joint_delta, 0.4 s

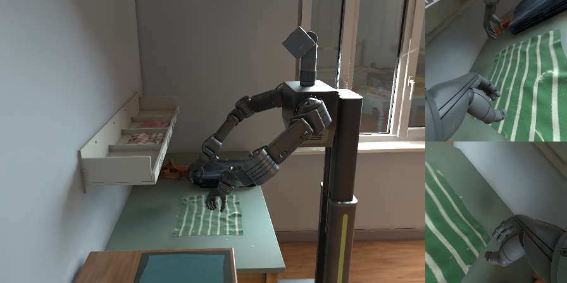R joints 63 50 -101 93 30 -36 63, 537 -213 96, 0 0 -100, 97 24 0, 30, tips 13 18 105, 18 61 105, 3 61 105, -11 61 102, -23 63 92. L joints 64 43 -109 109 22 -38 57, 427 78 93, 0 1 -100, -73 68 0, 27, tips 12 -19 105, 17 -58 105, 4 -59 105, -10 -59 102, -24 -61 92. Torso joints 827. Base. Camera 425 1528 867, 1 -95 -31, -100 -1 -2

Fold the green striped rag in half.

R545606453647536539383501t500500500i500500500m500500500r500501501l500500500 L532582498578505471528501t500500500i500500500l500500500 B500500500
